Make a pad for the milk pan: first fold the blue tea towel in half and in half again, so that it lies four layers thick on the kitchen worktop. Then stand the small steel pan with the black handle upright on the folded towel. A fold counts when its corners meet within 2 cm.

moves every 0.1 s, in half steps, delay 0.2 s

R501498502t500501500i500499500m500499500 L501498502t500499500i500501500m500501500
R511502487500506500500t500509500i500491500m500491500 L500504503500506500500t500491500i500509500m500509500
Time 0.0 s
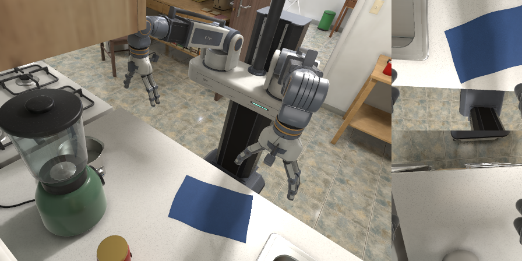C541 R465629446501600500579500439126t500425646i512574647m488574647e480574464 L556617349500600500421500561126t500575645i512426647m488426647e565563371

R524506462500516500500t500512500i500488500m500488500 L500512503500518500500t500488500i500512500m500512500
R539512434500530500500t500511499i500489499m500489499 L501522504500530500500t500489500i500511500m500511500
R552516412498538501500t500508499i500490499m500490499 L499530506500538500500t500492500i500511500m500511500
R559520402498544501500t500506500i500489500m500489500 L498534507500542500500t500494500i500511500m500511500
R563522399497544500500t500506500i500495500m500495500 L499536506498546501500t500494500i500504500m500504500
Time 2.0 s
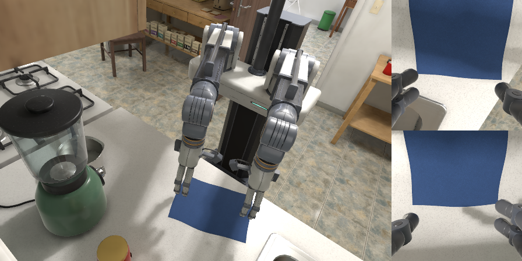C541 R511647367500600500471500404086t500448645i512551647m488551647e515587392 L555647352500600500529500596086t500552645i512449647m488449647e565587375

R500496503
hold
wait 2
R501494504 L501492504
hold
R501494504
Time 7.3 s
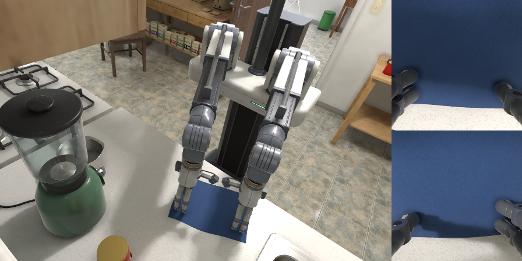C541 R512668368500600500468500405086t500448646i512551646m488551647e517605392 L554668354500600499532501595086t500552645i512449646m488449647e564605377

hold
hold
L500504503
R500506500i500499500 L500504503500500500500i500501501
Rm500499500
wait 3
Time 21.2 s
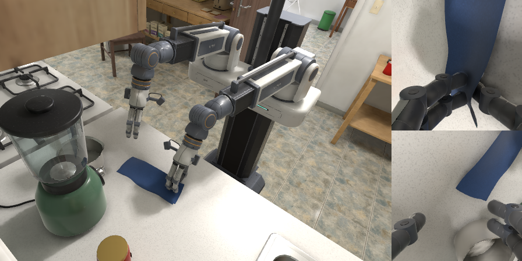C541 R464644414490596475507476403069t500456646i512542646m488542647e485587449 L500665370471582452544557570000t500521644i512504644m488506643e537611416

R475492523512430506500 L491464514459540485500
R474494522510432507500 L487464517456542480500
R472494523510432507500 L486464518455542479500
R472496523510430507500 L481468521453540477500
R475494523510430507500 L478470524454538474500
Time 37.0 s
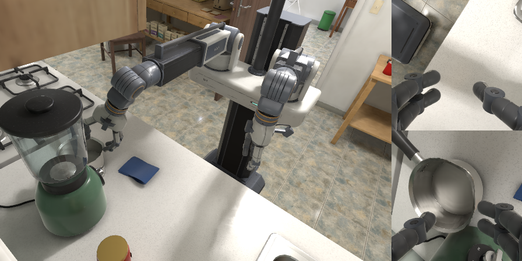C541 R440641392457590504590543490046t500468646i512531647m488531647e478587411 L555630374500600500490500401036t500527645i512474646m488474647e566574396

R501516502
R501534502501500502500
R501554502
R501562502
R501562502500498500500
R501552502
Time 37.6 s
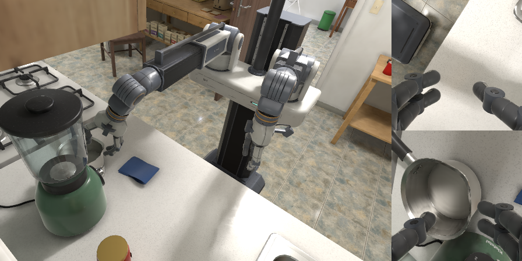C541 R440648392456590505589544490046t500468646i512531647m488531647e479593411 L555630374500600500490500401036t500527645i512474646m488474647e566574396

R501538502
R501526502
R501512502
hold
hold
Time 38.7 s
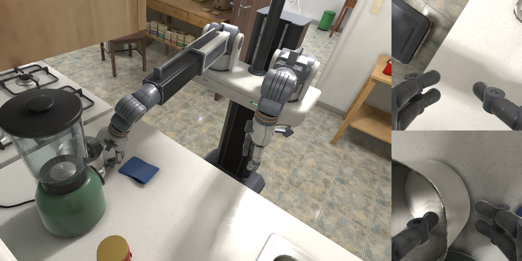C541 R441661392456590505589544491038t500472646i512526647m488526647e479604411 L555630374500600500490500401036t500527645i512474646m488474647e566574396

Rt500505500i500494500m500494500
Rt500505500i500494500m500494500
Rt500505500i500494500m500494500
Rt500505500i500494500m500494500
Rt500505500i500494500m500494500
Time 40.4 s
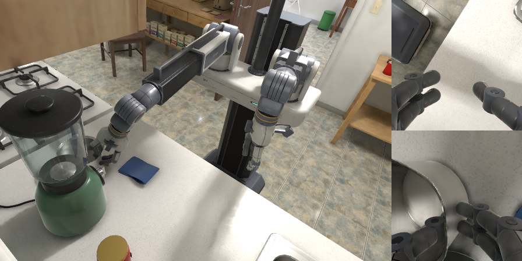C541 R441661392457590505590543491000t500491645i512507646m488507646e478604411 L555630374500600500490500401036t500527645i512474646m488474647e566574396

hold
R501496502501500502500
R501494502
R502482503
R505468506
R510452510
R518440514
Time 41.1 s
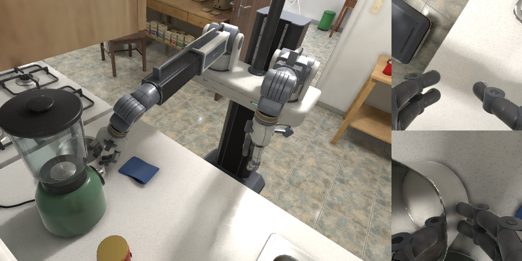C541 R441661392457590505590543491000t500491645i512507646m488507646e478603411 L554630374500600500490500401036t500527645i512474646m488474647e566574396

R539434526501492504500
R564438537501482504500
R587454538501476502500
R599472524501476502500
R603486501501478502500
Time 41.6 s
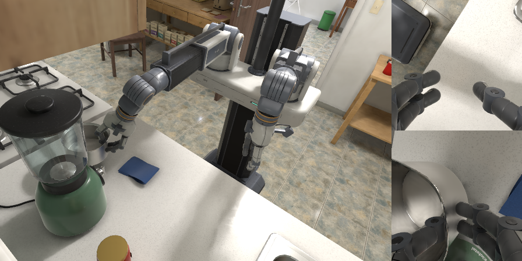C541 R448647397456590502590544496000t500491645i512507646m488507646e486593418 L554630374500600500490500401036t500527645i512474646m488474647e566574396

R604494486501480502500
R605498477501482502500
R602504477501482502500
R589518479500484503500
R570534483500486503500
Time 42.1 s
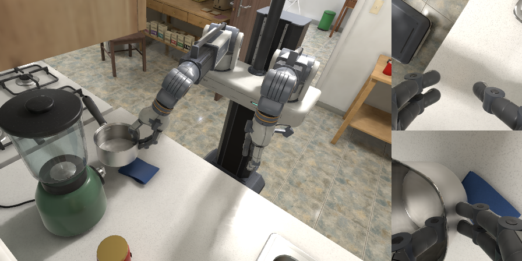C541 R473644396457590494589544513000t500491645i512507646m488506646e507590424 L554630374500600500490500401036t500527645i512474646m488474647e566574396

R543544491
R522546496
R507538500
R504528502
R500516503
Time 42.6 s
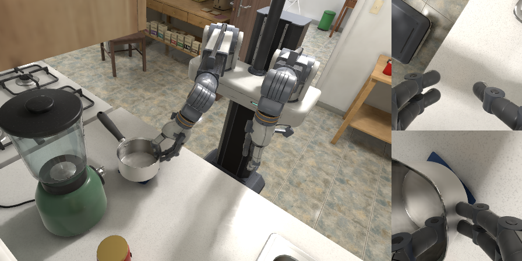C541 R488654392457590490587544521000t500491645i512507646m488506646e520598423 L555630374500600500490500401036t500527645i512474646m488474647e566574396

R501510504
R500502503
hold
hold
hold
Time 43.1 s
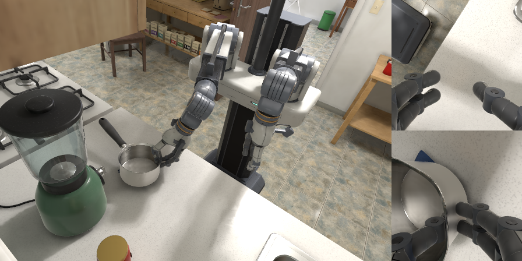C541 R489659392457590490587544521000t500491645i512507646m488506646e520603423 L555630374500600500490500401036t500527645i512474646m488474647e566574396

R501500502500500500500t500515492i500488494m500488494
Rt500501500i500499500m500499500
R500500503t500499500i500501500m500502500
Rt500498500i500503500m500503501
Rt500497499i500503499m500504500
R501496502t500492500i500509500m500510500
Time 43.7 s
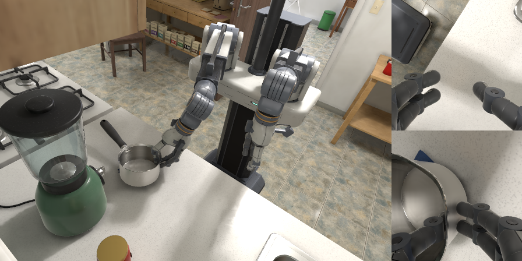C541 R489659392458590490587544521002t500488646i512508647m488507646e520603423 L555630374500600500490500401036t500527645i512474646m488474647e566574396

R501484502t500482500i500517500m500518500
R501468502t500481500i500520500m500521500
R501446502t500488500i500515500m500515500
R502428503
R504408502
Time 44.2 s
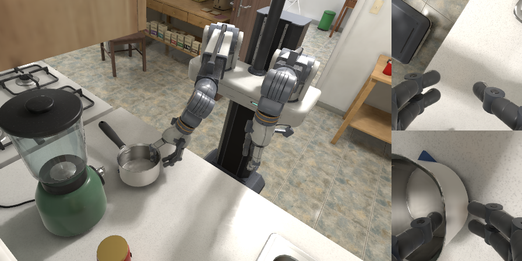C541 R489657392457590490587544521034t500472645i512523646m488524647e520601423 L555630374500600500490500401036t500527645i512474646m488474647e566574396

R505394504
R511386505
R515390507
R514410505
R509434506
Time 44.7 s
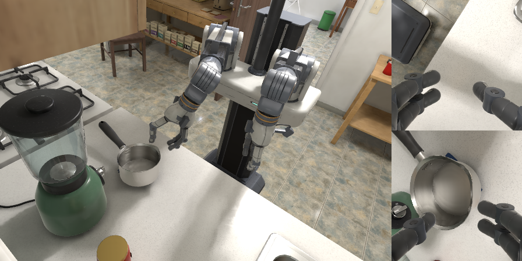C541 R490634393457590490587544521047t500468645i512531646m488531646e521582423 L555630374500600500490500401036t500527645i512474646m488474647e566574396

R505462504
hold
hold
hold
hold
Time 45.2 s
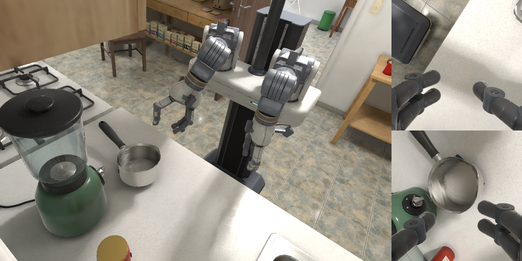C541 R492620393457590490587544522047t500468645i512531646m488531646e523570423 L555630374500600500490500401036t500527645i512474646m488474647e566574396

hold
hold
hold
hold
hold
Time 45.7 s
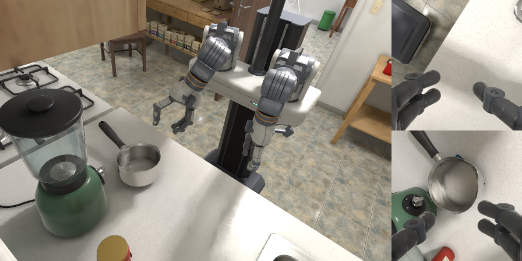C541 R492620393457590490587544522047t500468645i512531646m488531646e523570423 L555630374500600500490500401036t500527645i512474646m488474647e566574396

hold
hold
hold
hold
hold
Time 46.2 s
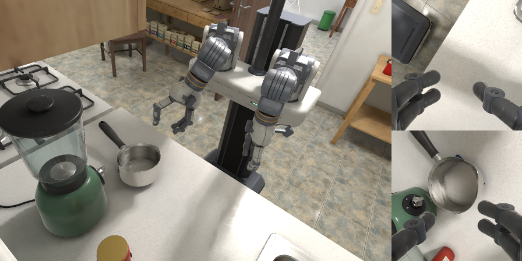C541 R492620393457590490587544522047t500468645i512531646m488531646e523570423 L555630374500600500490500401036t500527645i512474646m488474647e566574396

done
